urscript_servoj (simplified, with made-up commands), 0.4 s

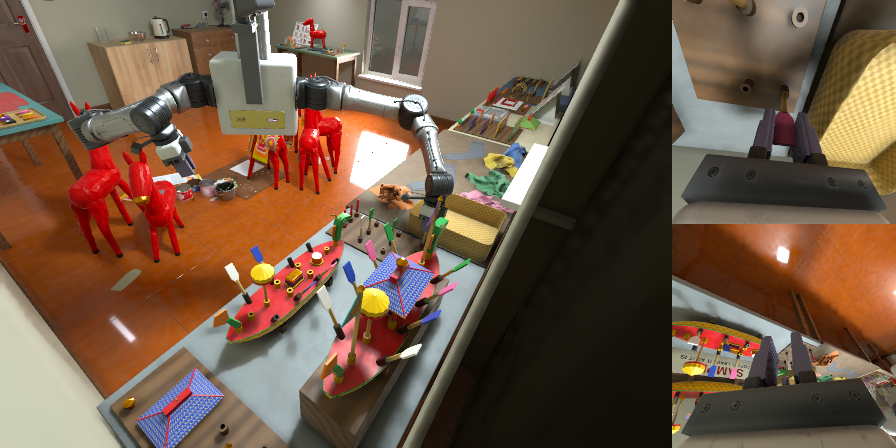R joints 79 42 -65 108 -79 100 150, 473 -158 1080, -13 24 -96, -99 -14 10, 20. L joints 84 75 -109 75 95 -65 49, 462 625 851, 0 0 -100, -77 64 0, 24. Torso joints 322. Base. Camera 1337 208 1552, -78 8 -62, 6 100 4
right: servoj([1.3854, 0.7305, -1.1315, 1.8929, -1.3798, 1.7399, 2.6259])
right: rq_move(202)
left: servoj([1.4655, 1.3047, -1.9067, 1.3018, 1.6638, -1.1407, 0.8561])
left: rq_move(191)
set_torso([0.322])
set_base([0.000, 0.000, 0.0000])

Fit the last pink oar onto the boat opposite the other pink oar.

right: rq_move(200)
left: servoj([1.4881, 1.3189, -1.8939, 1.3195, 1.6533, -1.1740, 0.8621])
left: rq_move(254)
